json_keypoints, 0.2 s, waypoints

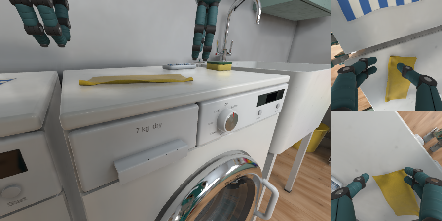R 468 -338 74, 18 -5 -98, -74 65 -17, 78, tips 0 -49 146, 12 47 147, -12 47 147. L 501 -46 96, 18 -6 -98, 93 -31 19, 44, tips 0 31 145, 12 -30 147, -12 -30 146. Camera 170 -50 64, 79 -50 -35, -53 -85 0
{"right": {"points": [446.2, -331.8, 191.7, 503.7, -370.3, 82.1, 431.3, -306.1, 65.5], "thumb": [0.0, -48.5, 145.9], "index": [11.5, 46.5, 146.7], "middle": [-11.5, 46.9, 146.7]}, "left": {"points": [479.8, -39.4, 213.5, 531.0, -56.1, 101.6, 471.8, -36.2, 89.6], "thumb": [0.0, 31.0, 145.4], "index": [11.5, -29.7, 146.5], "middle": [-11.5, -29.8, 146.3]}}

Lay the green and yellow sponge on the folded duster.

{"right": {"points": [484.2, -402.5, 201.7, 531.5, -451.5, 91.0, 479.5, -367.2, 76.7], "thumb": [0.0, -49.5, 145.9], "index": [11.5, 47.6, 146.6], "middle": [-11.5, 47.6, 146.5]}, "left": {"points": [499.3, 12.9, 238.2, 551.9, -4.3, 127.0, 492.5, 15.7, 114.2], "thumb": [0.0, 31.2, 145.3], "index": [11.5, -29.9, 146.5], "middle": [-11.5, -30.0, 146.3]}}
